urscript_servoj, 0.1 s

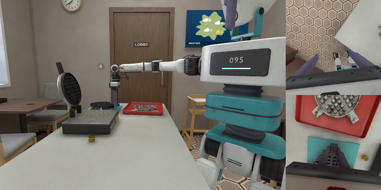R joints 87 104 -91 64 -87 87 2, 211 -756 44, 0 0 -100, 68 74 0, 30. L joints 130 21 -95 62 -60 115 -134, 475 156 387, 0 0 -100, 0 -100 0, 128. Torso joints 333. Base. Camera 829 217 290, -67 -73 -15, -74 67 1
servoj([1.5104, 1.8119, -1.5850, 1.1099, -1.5252, 1.5147, 0.0376]) # right
rq_move(196) # right
servoj([2.2775, 0.3741, -1.6653, 1.0833, -1.0420, 2.0126, -2.3430]) # left
rq_move(0) # left
set_torso([0.333])
set_base([0.000, 0.000, 0.0000])

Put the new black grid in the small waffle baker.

servoj([1.5127, 1.8298, -1.5668, 1.1367, -1.5355, 1.5167, 0.0472]) # right
rq_move(255) # right
servoj([2.2773, 0.3771, -1.6652, 1.0867, -1.0418, 2.0118, -2.3425]) # left
set_base([0.000, 0.000, -0.0001])
